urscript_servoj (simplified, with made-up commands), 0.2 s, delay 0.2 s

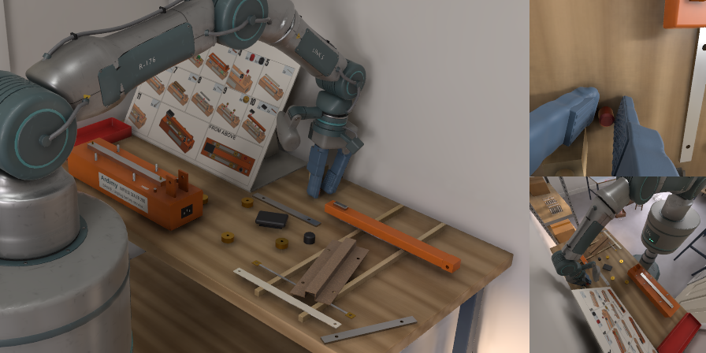R joints -7 73 54 3 61 -74, 712 100 15, -15 3 -99, -97 19 16, 21. Torso joints 255. Base. Camera -418 -1043 895, 58 67 -47, 77 -64 4
servoj([-0.1263, 1.2807, 0.9429, 0.0599, 1.0631, -1.2862])
rq_move(196)
set_torso([0.255])
set_base([0.000, 0.000, 0.0000])

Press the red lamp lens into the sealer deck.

servoj([-0.1255, 1.2838, 0.9345, 0.0591, 1.0694, -1.2861])
rq_move(219)
